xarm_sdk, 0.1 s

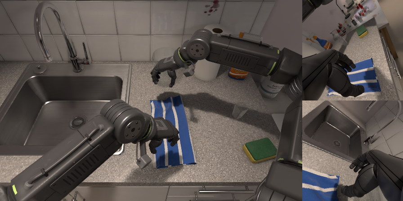R 527 -364 148, 0 0 -100, 92 40 0, 42, tips 13 12 104, 18 66 105, 4 67 105, -10 67 102, -23 69 92. L 357 -177 149, 0 0 -100, 28 96 0, 43, tips 13 -12 104, 18 -67 106, 3 -67 105, -10 -67 102, -23 -69 92. Camera 209 24 633, 45 -46 -76, -71 -70 1
right.set_servo_cartesian([527.2, -364.3, 147.9, 180.0, 0.0, 113.4])
right.set_gripper_position(447)
right.move_thumb(12.5, 11.8, 104.5)
right.move_index(18.0, 66.4, 105.3)
right.move_middle(3.6, 67.0, 105.2)
right.move_ring(-10.3, 66.7, 101.9)
right.move_little(-23.1, 68.6, 91.6)
left.set_servo_cartesian([357.4, -177.0, 148.5, -180.0, 0.0, 163.5])
left.set_gripper_position(449)
left.move_thumb(12.6, -11.6, 104.5)
left.move_index(17.7, -66.8, 105.8)
left.move_middle(3.3, -66.6, 105.4)
left.move_ring(-10.3, -66.9, 102.3)
left.move_little(-23.2, -68.9, 91.6)

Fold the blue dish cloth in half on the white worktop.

finish()
